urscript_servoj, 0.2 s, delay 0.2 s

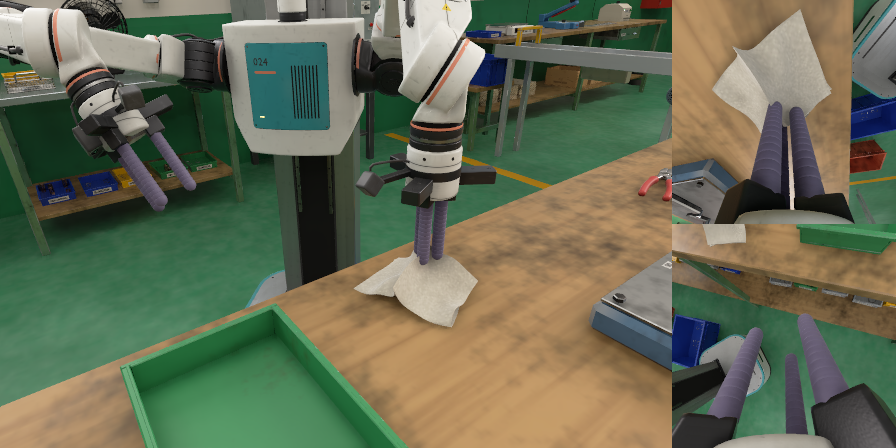R joints 113 45 76 103 101 65 108, 616 -40 948, 14 55 -82, 94 18 29, 50. L joints 150 4 -9 102 16 -56 -44, 593 328 871, 0 0 -100, -75 -66 0, 13. Torso joints 592. Camera 1143 314 1198, -87 -18 -46, -19 98 -3
servoj([1.9702, 0.7864, 1.3192, 1.8064, 1.7698, 1.1411, 1.8908]) # right
rq_move(146) # right
servoj([2.6199, 0.0763, -0.1505, 1.7762, 0.2746, -0.9731, -0.7753]) # left
rq_move(227) # left
set_torso([0.592])

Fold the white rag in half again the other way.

servoj([2.6294, 0.0767, -0.1512, 1.7691, 0.2787, -0.9958, -0.7681]) # left
rq_move(237) # left
